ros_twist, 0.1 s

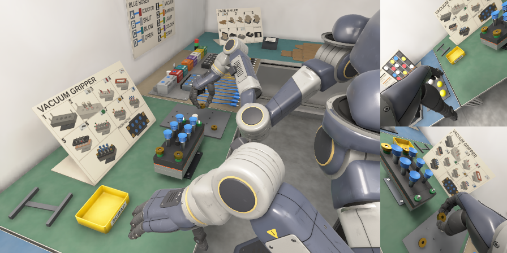R 486 -193 947, 0 0 -100, 88 48 0, 17, tips 15 29 124, 23 61 125, 6 63 125, -10 42 56, -22 42 51. L 335 357 999, 0 0 -100, -100 0 0, 96, tips 15 12 123, 21 -106 124, 4 -106 125, -13 -107 122, -28 -104 102. Base. Camera 210 572 1411, 32 -75 -57, -92 -40 0

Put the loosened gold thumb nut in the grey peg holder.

right_twist: {linear: {x: -0.056, y: -0.131, z: -0.030}, angular: {x: 0.00, y: 0.01, z: -0.40}}
right_gripper: {position: 0.003}
right_thumb: {thumb_x: 0.000, thumb_y: 0.000, thumb_z: 0.000}
right_index: {index_x: 0.000, index_y: 0.000, index_z: 0.000}
right_middle: {middle_x: 0.000, middle_y: 0.000, middle_z: 0.000}
right_ring: {ring_x: 0.000, ring_y: 0.000, ring_z: 0.000}
right_little: {little_x: 0.000, little_y: 0.000, little_z: 0.000}
left_twist: {linear: {x: 0.000, y: 0.000, z: 0.000}, angular: {x: 0.00, y: 0.00, z: 0.00}}
left_gripper: {position: 0.096}
left_thumb: {thumb_x: 0.000, thumb_y: 0.000, thumb_z: 0.000}
left_index: {index_x: 0.000, index_y: 0.000, index_z: 0.000}
left_middle: {middle_x: 0.000, middle_y: 0.000, middle_z: 0.000}
left_ring: {ring_x: 0.000, ring_y: 0.000, ring_z: 0.000}
left_little: {little_x: 0.000, little_y: 0.000, little_z: 0.000}
cmd_vel: {linear: {x: 0.000, y: 0.000}, angular: {z: 0.00}}
